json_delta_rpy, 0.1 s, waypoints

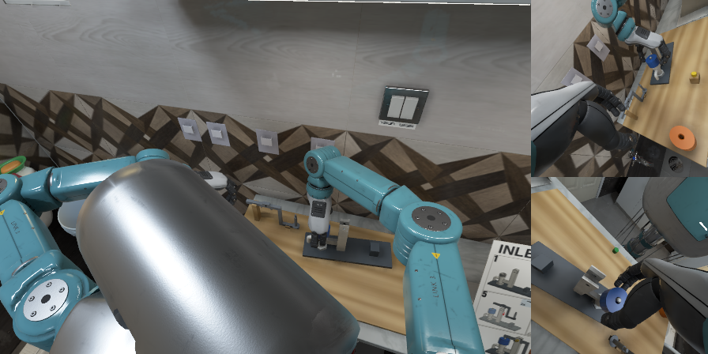R 480 -37 114, 29 1 -96, -96 -3 -29, 54, tips 15 12 125, 24 81 125, 7 81 125. L 408 220 223, 0 0 -100, -83 56 0, 46, tips 15 -16 125, 24 -78 126, 7 -77 125. Base. Camera 7 -111 848, 62 29 -73, 33 -94 -9

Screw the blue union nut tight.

{"right": {"position": {"x": 1.1, "y": -0.6, "z": -0.2}, "rotation": {"roll": -0.3, "pitch": 0.2, "yaw": 32.1}, "grip": 0.57, "thumb": {"thumb_x": 0.2, "thumb_y": -0.6, "thumb_z": 0.0}, "index": {"index_x": 0.0, "index_y": 0.5, "index_z": 0.0}, "middle": {"middle_x": 0.0, "middle_y": 0.4, "middle_z": 0.0}}, "left": {"position": {"x": -0.2, "y": 0.5, "z": -0.2}, "rotation": {"roll": 0.0, "pitch": 0.0, "yaw": 0.7}, "thumb": {"thumb_x": 0.1, "thumb_y": 0.9, "thumb_z": 0.0}, "middle": {"middle_x": -0.1, "middle_y": 0.7, "middle_z": -0.1}}, "base": {"forward": -0.1, "left": 0.0, "turn_left": 0.0}}
